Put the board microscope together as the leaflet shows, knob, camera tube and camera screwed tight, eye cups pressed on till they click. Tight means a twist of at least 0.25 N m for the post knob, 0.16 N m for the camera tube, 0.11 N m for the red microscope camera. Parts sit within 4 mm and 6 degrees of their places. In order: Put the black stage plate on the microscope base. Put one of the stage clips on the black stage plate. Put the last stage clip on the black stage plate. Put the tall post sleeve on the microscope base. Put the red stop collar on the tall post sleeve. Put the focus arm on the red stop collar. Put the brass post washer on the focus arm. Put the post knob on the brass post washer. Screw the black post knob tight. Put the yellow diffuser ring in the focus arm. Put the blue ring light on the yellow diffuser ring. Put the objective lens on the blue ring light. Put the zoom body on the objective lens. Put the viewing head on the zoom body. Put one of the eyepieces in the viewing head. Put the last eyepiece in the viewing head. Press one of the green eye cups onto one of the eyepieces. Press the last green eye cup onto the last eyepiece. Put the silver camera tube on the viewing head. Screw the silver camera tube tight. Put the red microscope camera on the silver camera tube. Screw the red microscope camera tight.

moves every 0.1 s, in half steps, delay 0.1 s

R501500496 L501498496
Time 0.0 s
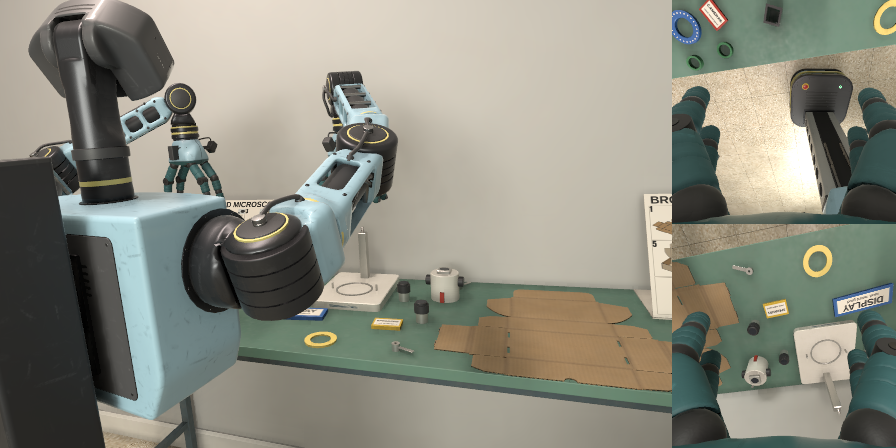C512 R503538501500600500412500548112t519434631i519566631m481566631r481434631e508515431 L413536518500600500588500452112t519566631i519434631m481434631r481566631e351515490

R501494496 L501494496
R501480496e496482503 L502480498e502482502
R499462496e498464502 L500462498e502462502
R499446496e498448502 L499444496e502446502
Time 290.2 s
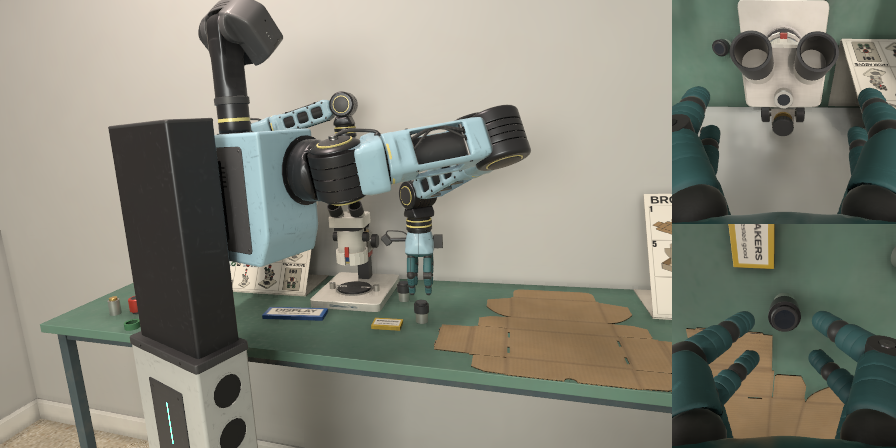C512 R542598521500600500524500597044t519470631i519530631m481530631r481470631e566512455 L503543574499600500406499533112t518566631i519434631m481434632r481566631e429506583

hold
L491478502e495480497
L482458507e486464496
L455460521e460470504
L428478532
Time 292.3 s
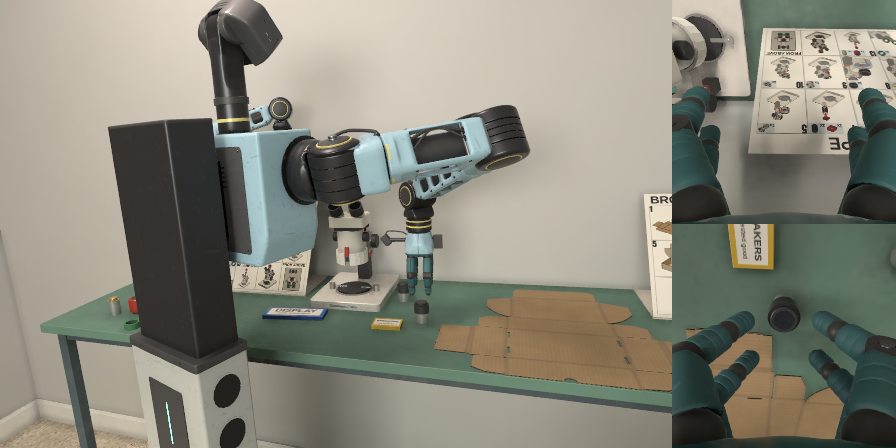C512 R542599521500600500524500597044t519470631i519530631m481530631r481470631e566512456 L459542596500600500406500534112t518566631i519434631m481434632r481566631e386510584

R499558498
R499552498
R497540497
R499522498
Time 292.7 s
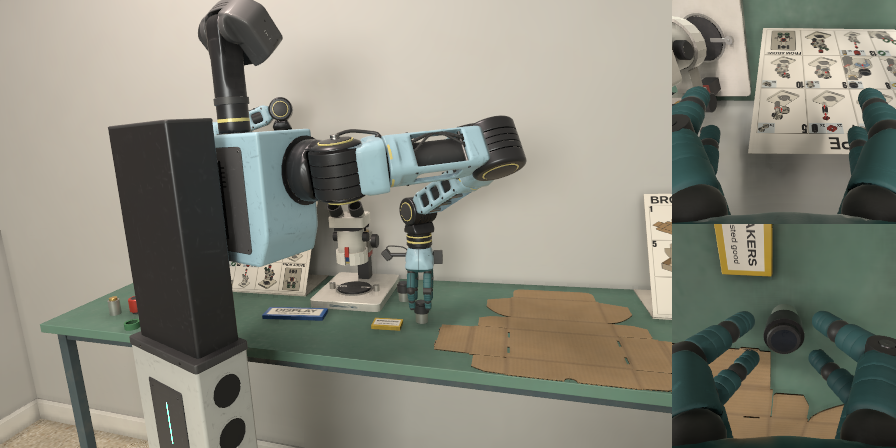C512 R542609522500600499524501597044t519470631i519530631m481530631r481470631e565517459 L459542596500600500406500534112t518566631i519434631m481434632r481566631e386510584

hold
R500502497
hold
Rt500505500i500495500m500495500r500504500
hold
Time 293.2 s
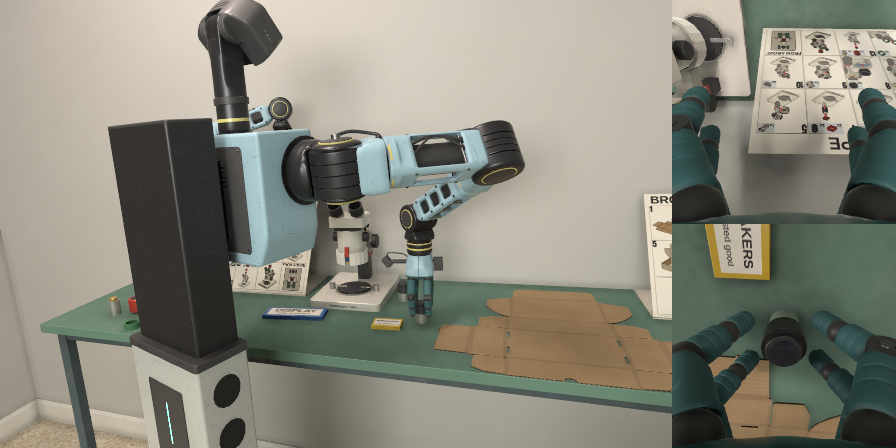C512 R542612522500600500524501597044t519470631i519530631m481530631r481470631e565518460 L459542596500600500406500533112t518566631i519434631m481434632r481566631e386510584

hold
Rt500505500i500496500m500496500r500504500
Rt500505500i500496500m500496500r500504500
Rt500505500i500496500m500496500
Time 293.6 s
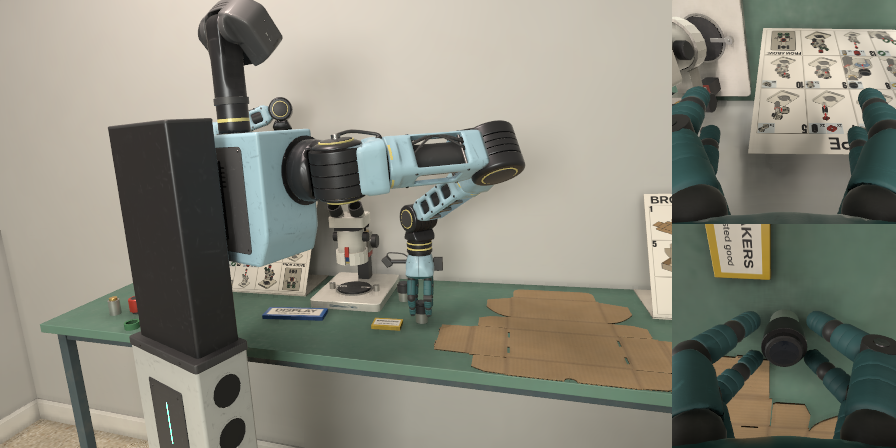C512 R542612521500600500524500597034t519475631i519525631m481525631r481474631e565518460 L459542596500600500406500533112t518566631i519434631m481434632r481566631e386510584

Rt500505500i500496500m500496500r500504500
Rt500505500i500496500m500496500r500504500
Rt500505500i500496500m500496500
Rt500505500i500496500m500496500r500504500
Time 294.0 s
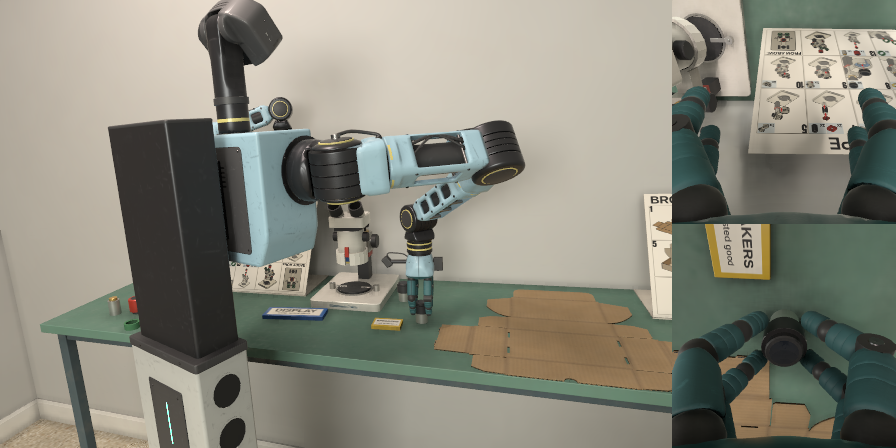C512 R542612521500600500524500597023t519481631i519521631m481521631r481478631e565518460 L459542596500600500406500534112t518566631i519434631m481434632r481566631e386510584

Rt500505500i500496500m500496500r500504500
Rt500502500i500496500m500496500
Rt500499500i500501500m500501500r500504501
Ri500501500r500504501
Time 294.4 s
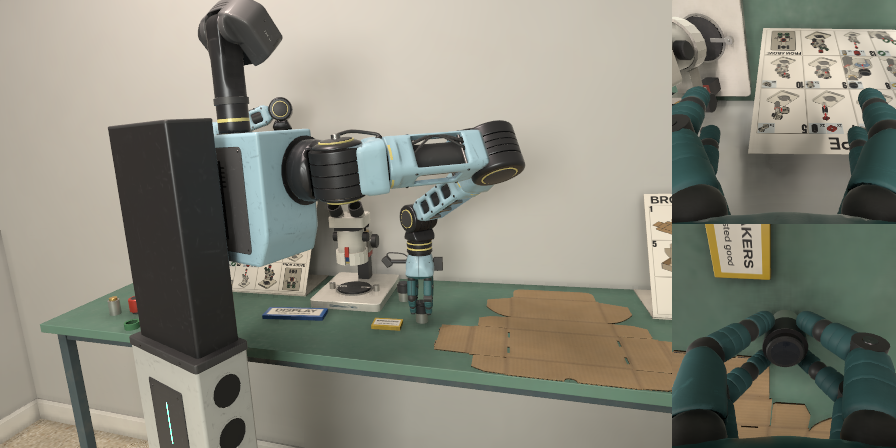C512 R542612521500600500524500597016t519485631i519517631m481517631r481482630e565518460 L459542596500600500406500534112t518566631i519434631m481434632r481566631e386510584

hold
Rt500501500m500499500r500501500
Rt500507498i500490497m500490497r500509496
Rt500511496i500484494m500484494r500514493
